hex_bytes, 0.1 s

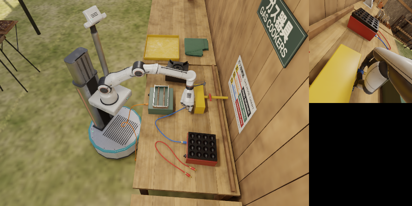R 279 1361 980, 8 99 11, -21 13 -97, 2, tips 26 50 155, 26 83 156, 9 64 89, -14 61 79, -31 59 72. Base. Camera 2212, -2 80 60, 100 2 0

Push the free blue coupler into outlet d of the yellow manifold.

8197FC7FF800800800FF2800800800800800800800800800800800800800800800800800800
